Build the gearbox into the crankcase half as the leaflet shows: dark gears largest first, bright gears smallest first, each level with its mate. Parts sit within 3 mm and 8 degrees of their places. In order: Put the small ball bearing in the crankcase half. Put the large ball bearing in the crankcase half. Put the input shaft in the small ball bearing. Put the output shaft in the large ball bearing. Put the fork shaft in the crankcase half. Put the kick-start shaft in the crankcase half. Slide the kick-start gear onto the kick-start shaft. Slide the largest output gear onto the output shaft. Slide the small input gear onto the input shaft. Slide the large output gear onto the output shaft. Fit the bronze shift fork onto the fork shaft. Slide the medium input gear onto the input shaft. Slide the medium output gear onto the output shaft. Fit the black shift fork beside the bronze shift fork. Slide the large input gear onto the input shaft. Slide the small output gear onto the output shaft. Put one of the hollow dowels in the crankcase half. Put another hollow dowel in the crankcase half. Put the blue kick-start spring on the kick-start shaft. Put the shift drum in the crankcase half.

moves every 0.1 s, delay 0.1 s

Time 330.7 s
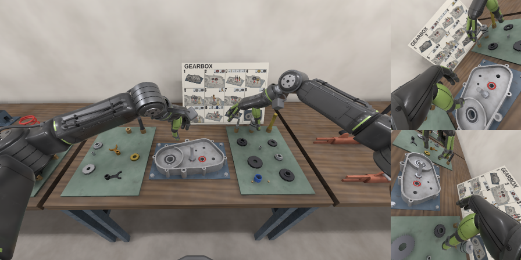C543 R550606369500600500413500549096t515488623i521606624m504606625r487607622l472604602e606564294 L486600353502600501460502408044t515482624i524424625m506423625r490460566l478461559e406569301 E500543

L466500524500505500500e484496490
L466499525500506500500
L466498525500506500500
L467498524500505500500
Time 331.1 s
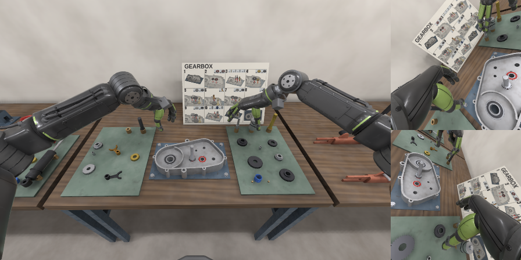C543 R550606369500600500413500549096t515488623i521606624m504606625r487607622l472604602e607564294 L471600364501600501452501412046t515483624i524423625m506423625r490460566l478461559e399567297 E500543

L467498523500505501500
L466499522500506501500
L466499522500506500500
L465500522500505500500
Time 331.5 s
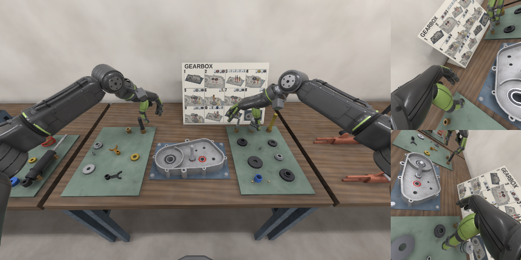C543 R550606369500600500413500549096t515488623i521606624m504606625r487607622l472604602e607564294 L456600375501600500445500417046t515483624i524423625m506423625r490460566l478461559e398567295 E500543

L466500522501505501500
L468501521501506501500
L472505519500506501500
L481517513
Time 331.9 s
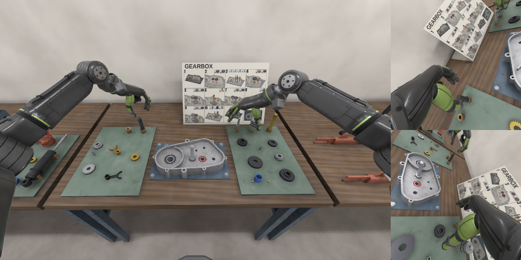C543 R550606369500600500413500549096t515488623i521606624m504606625r487607622l472604602e607564294 L442601385501600500438500422046t515483624i524423625m506423625r490460566l478461559e400567297 E500543

L491529506
L497529501e502510499
L499522500
L499515500
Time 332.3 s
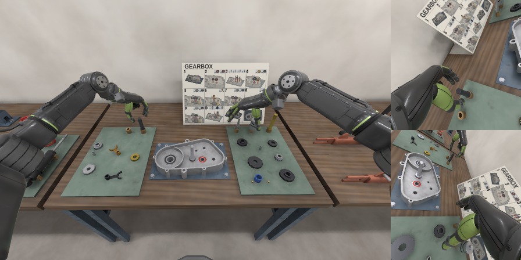C544 R549609371500600500413500550096t515488623i521606624m504606625r487607622l472604602e606567295 L437616390500600499436500423046t515483624i524423625m506423625r490460566l478461559e401573301 E500543

L500511499
L501504499
hold
hold
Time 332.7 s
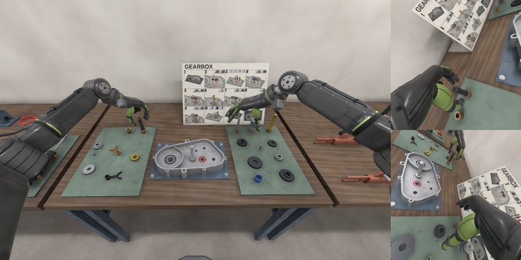C543 R550606369500600500413500549096t515488623i521606624m504606625r487607622l472604602e607564294 L438617388500600500437500422046t515483624i524423625m506423625r490460566l478461559e403573298 E500543

L500499499
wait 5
Lt500495500i500504500m500505500
hold
Lt500495500i500504500m500505500
Lt500496500i500504500m500505500
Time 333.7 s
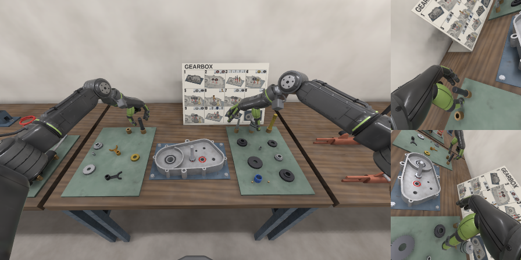C543 R550606369500600500413500549096t515488623i521606624m504606625r487607622l472604602e607564294 L438617388500600500437500422039t515480624i524426625m506426625r490460566l478461559e403573298 E500543

Lt500497500i500504500m500505500
Lt500497500i500504500m500505500
Lt500496500i500504500m500505500
Lt500496500i500504500m500505500
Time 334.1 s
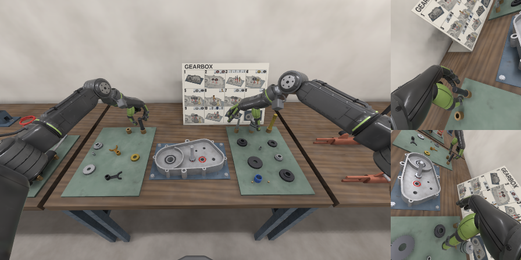C543 R550606369500600500413500549096t515488623i521606624m504606625r487607622l472604602e607564294 L438617388500600500437500422030t515476624i524431625m506432625r490460566l478461559e403573298 E500543

Lt500496500i500504500m500505500
Lt500496500i500504500m500505500
Lt500496500i500504500m500505500
Lt500496500i500504500m500505500
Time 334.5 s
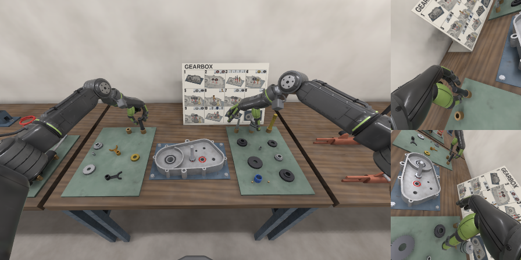C543 R550606369500600500413500549096t515488623i521606624m504606625r487607622l472604602e607564294 L438617388500600500437500422020t515471624i524436625m506439626r490460566l478461559e403573298 E500543

Lt500496500i500504500m500506499
Lt500501500i500504500m500501499
Lt500501500i499504500
Li499504501
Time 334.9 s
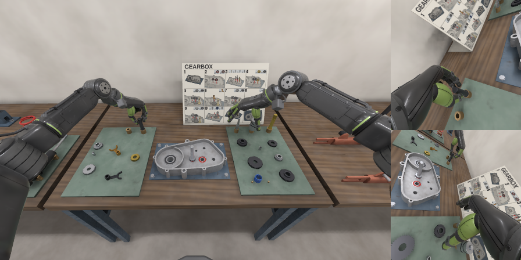C543 R550606369500600500413500549096t515488623i521606624m504606625r487607622l472604602e607564294 L438617388500600500437500422013t515469625i524441625m506443626r490460566l478461559e403573298 E500543

Li500504500
Li500506500
Lt500495499i500502499
Lt501490498i499503498m500503499r500499498l501500499
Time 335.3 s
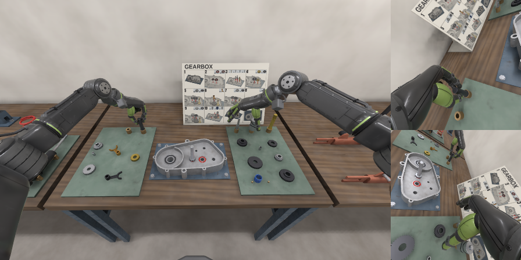C543 R550606369500600500413500549096t515488623i521606624m504606625r487607622l472604602e607564294 L438617388500600500437500422012t515470625i524445626m506442625r490460566l478461559e403573298 E500543

Lt501491498r500500497l501500497
Lt501492498i499504499r500500497
L501499498t501492497i499505498m500505498r500500497l501500497
Lt501491498r500500497
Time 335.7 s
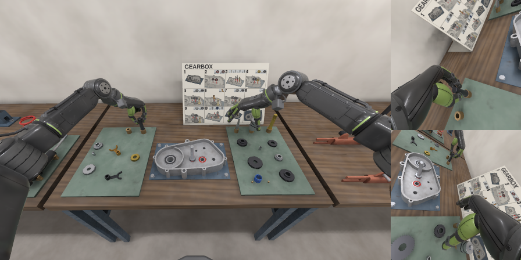C543 R550606369500600500413500549096t515488623i521606624m504606625r487607622l472604602e607564294 L438617388500600500437500422010t515468624i524445625m506442625r490460563l479461557e403573298 E500543

Lr500500497l500500498
L500498499t501491498r500500497l500500498
Ll500500498
hold
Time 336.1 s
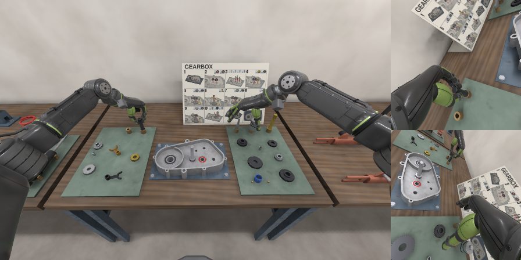C543 R550606369500600500413500549096t515488623i521606624m504606625r487607622l472604602e607564294 L438617388500600500437500422009t515468624i524446625m506442625r490460559l479461554e403573298 E500543

Lt501491497r500499498l500499498
hold
hold
Lr499499499l500499499
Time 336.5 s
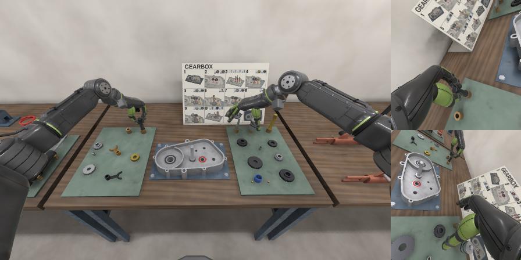C543 R550606369500600500413500549096t515488623i521606624m504606625r487607622l472604602e607564294 L438617388500600500437500422009t515467624i524446625m506442625r490459557l479460552e403573298 E500543

hold
L499495498
L499492498r500498499l500499500
L499490499
L500489499
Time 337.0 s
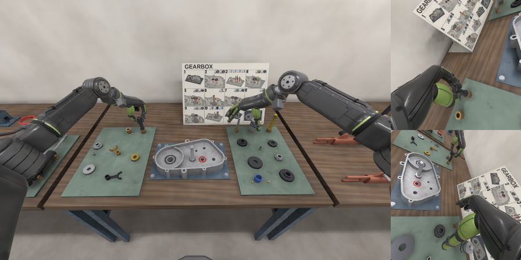C544 R549610371500600500413500550096t515488623i521606624m504606625r487607622l472604602e606567295 L437619390500600500436500423009t515467624i524446625m506442625r490457556l478459551e401575300 E500543

L500486499
L500484499t501489497i498505499m500506497
L500482499t502487496i498506498m499507496
L502480498
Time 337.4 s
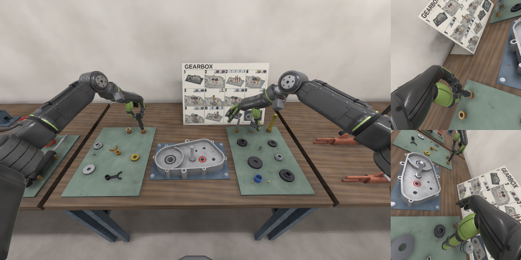C544 R549610371500600500413500550096t515488623i521606624m504606625r487607622l472604602e606567295 L437613390500600500436500423009t515467624i524445625m506443625r490457556l478458551e401573301 E500543

L507477496
L515479491t501487496m500506497
L526488486
L532497484
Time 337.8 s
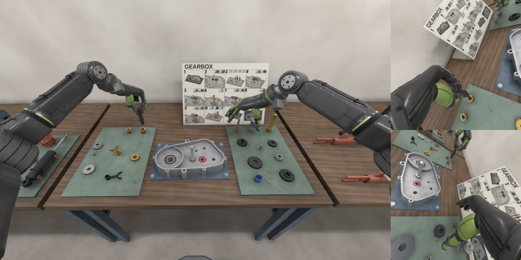C544 R549610371500600500413500550096t515488623i521606624m504606625r487607622l472604602e606567295 L442605388500600500437500423008t516467624i523446625m505443624r490457556l478458551e400570301 E500543

L534500484e500500500
L534500484
L533500483
L534500484
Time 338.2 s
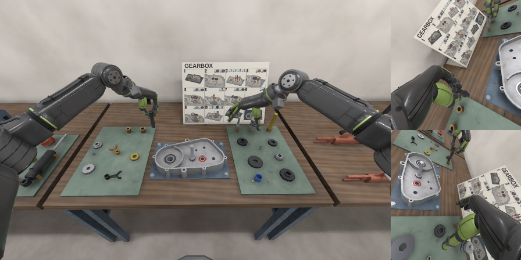C543 R550605369500600500413500549096t515488623i521606624m504606625r487607622l472604602e607564294 L457601378500600500437500422008t516467624i523446625m506443624r490457556l478458551e401566298 E500543

L535499484
L535497484
L534498485
L534500485
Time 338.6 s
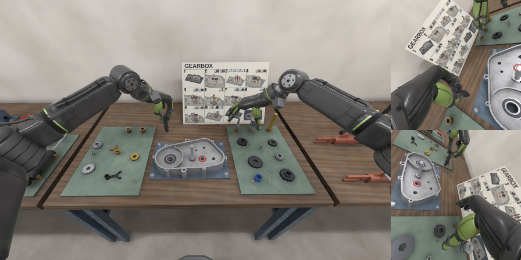C543 R550605369500600500413500549096t515488623i521606624m504606625r487607622l472604602e607563294 L472601372500600500437500422008t516467624i523446625m506443624r490457556l478458551e404567300 E500543

L534499483
L533498483e514498507
L534497484t500487496
L534498484
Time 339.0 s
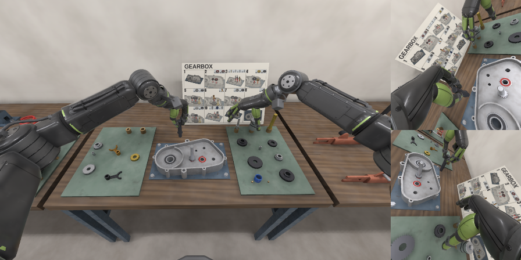C543 R550606369500600500413500549096t515488623i521606624m504606625r487607622l472604602e607564294 L488602365500600500437500422008t516467624i523446625m506443624r490457556l478458551e410568303 E500543

L533500483
L530499480
L523499473
L517500468e502500501
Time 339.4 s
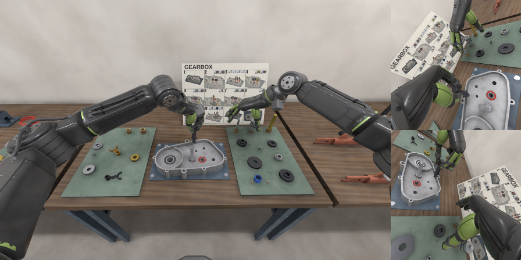C543 R549603371500600500413500550096t515488623i521606624m504606625r487607622l472604602e605561295 L501599359500600500437500423008t515467624i523446625m506443624r490457556l478458551e416565308 E500543

L513503466
L509506471
L505510483
L501512493
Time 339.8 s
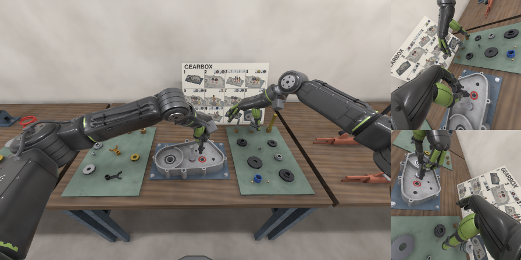C543 R550606369500600500413500549096t515488623i521606624m504606625r487607622l472604602e606564294 L507605345500600500437500422008t515467624i523446625m506443624r490457556l478458551e418569307 E500543

L500510498
L499507498
hold
L499499499
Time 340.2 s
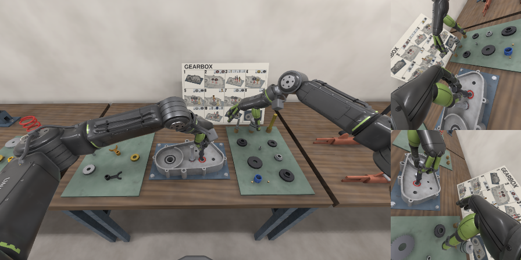C543 R550606369500600500413500549096t515488623i521606624m504606625r487607622l472604602e606564294 L507610343500600500437500422008t515467624i523446625m506443624r490457556l478458551e418572306 E500543

hold
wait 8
Lt499487496i499505498
hold
L499499500
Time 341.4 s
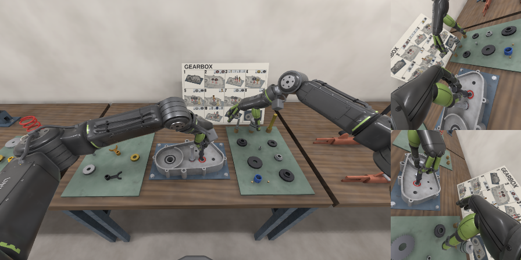C543 R550606369500600500413500549096t515488623i521606624m504606625r487607622l472604602e606564294 L507610344500600500437500422008t515467624i523446625m506443624r490457556l478458551e418572306 E500543

L500500500500500499500
L501501499499500499500
L500501499499500499500
L500501499499500499500
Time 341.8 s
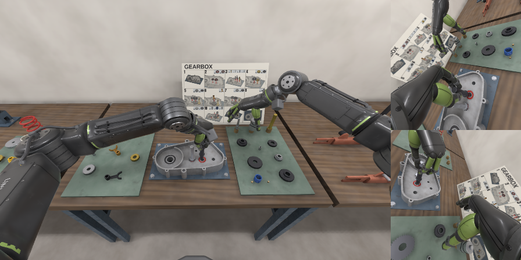C543 R550606369500600500413500549096t515488623i521606624m504606625r487607622l472604602e606564294 L508610344501600499437500422008t514467624i524446625m506442624r490457556l478458551e418573306 E500543

L500501499
hold
L500499498
hold
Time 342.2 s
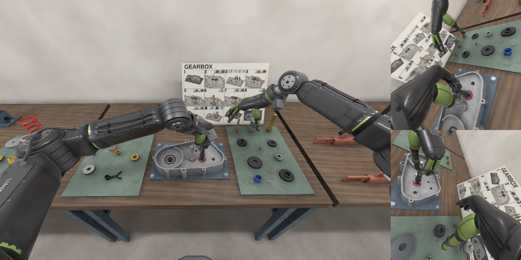C543 R550606369500600500413500549096t515488623i521606624m504606625r487607622l472604602e606564294 L508611344501600498437499422008t514467624i524446625m506442624r490457556l478458551e418574306 E500543

L499499499
Lt501487496m500508497
hold
hold
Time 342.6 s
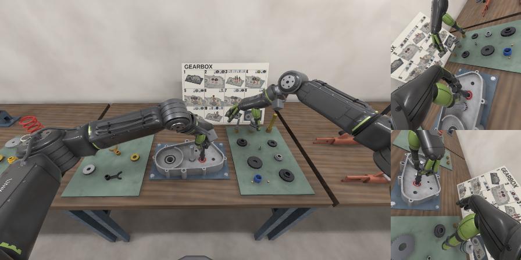C543 R550606369500600500413500549096t515488623i521606624m504606625r487607622l472604602e606564294 L508611344501600498437499423008t514467624i524446625m506442625r490457556l478458551e418574306 E500543

hold
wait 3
L500500500
L500501500
L499502500
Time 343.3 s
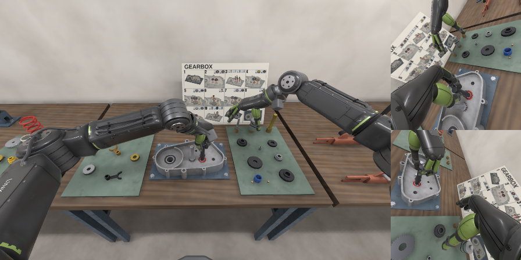C543 R550606369500600500413500549096t515488623i521606624m504606625r487607622l472604602e606564294 L508611344501600498437499422008t514467624i524446625m506442625r490457556l478458551e418574306 E500543

L499502499
L499502499t502487496m500508496
L500502498
L500501498
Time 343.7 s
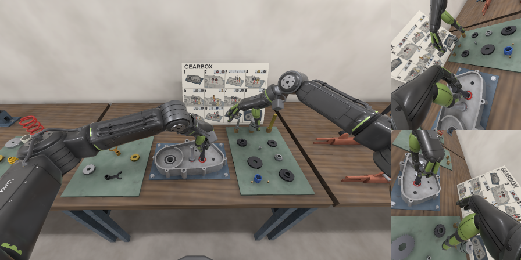C543 R550606369500600500413500549096t515488623i521606624m504606625r487607622l472604602e606564294 L508613344501600498437499422008t514467624i524446625m506443625r490457556l478458551e418575306 E500543

hold
L499499499
hold
hold
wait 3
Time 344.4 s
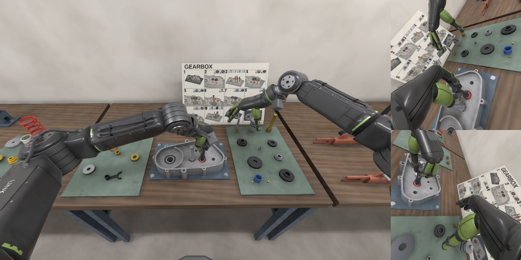C543 R550606369500600500413500549096t515488623i521606624m504606625r487607622l472604602e606564294 L508614344501600498437499422008t515467624i524446625m506443625r490457556l478458551e418575305 E500543

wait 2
L499500499
L499503499
L499505499
L499504499
L499503499
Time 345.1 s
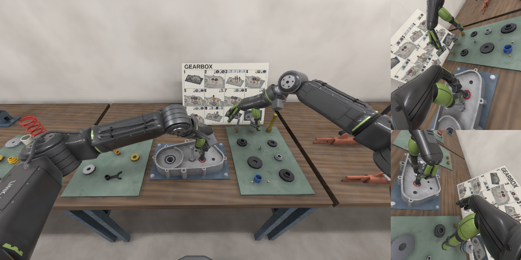C543 R550606369500600500413500549096t515488623i521606624m504606625r487607622l472604602e606564294 L508616344501600498437499423008t515467624i524446625m506443625r490457556l478458551e418576305 E500543

L499503499
L499502499
L499501499
hold
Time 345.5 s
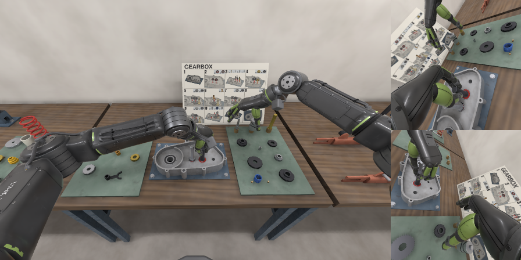C543 R550606369500600500413500549096t515488623i521606624m504606625r487607622l472604602e606564294 L508617344501600498437499422008t515467624i524446625m506443625r490457556l478458551e418577305 E500543

hold
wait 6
Lt501493498i499502499m500505498
Lt500499500i500501500m500501500
Lt500502500i500498500m500498500
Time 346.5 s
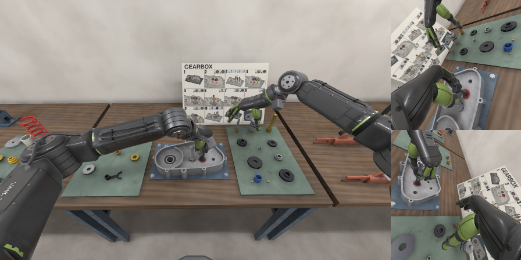C543 R550606369500600500413500549096t515488623i521606624m504606625r487607622l472604602e606564294 L508618344501600498437499422009t515467624i524445625m506443625r490457556l478458551e418577305 E500543

Lt500504500i500496500m500496500
Lt500508500i501486500m500490500r500501502l500501501
Lt500508500i500487500m500491500r500502504l500502504
Lt500503500i500492500r500503505l501503504
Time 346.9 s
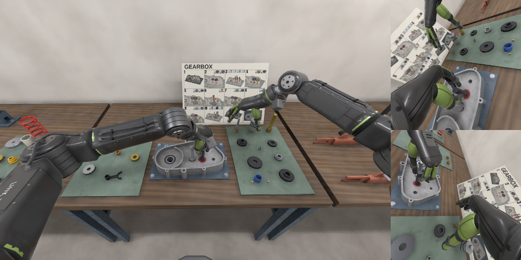C543 R550606369500600500413500549096t515488623i521606624m504606625r487607622l472604602e606564294 L508617344501600498437499422024t515474624i524436625m506435625r490458557l478459552e418577305 E500543

Lr500501506l501501505
Lt500501500i500497500m500497500
L500497499t500502500r500500504l500499503
Ll500500502
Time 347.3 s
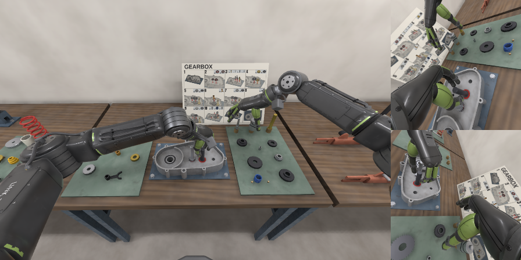C543 R550606369500600500413500549096t515488623i521606624m504606625r487607622l472604602e606564294 L508617344501600498437499422031t515476624i524430625m506430625r490459563l479461557e418577305 E500543

L499498499r500500502
Lr500500501l500501501
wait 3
Ri501500500r500494501l500499501
Ri502500500m501500500r500467498l502482507
Rm502500500r502439474l505451500
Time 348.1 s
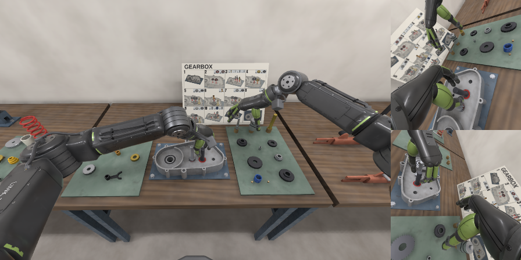C543 R550606369500600500413500549096t515488623i521606624m504606625r488605622l472604602e606564294 L508617344501600498437499423034t515477624i524429625m506429625r490460566l478461559e418577305 E500543

Ri502500500r502446453l507438474
Rr504472453l505458452
Rr502494474l503486463
Rr500499492l500502483
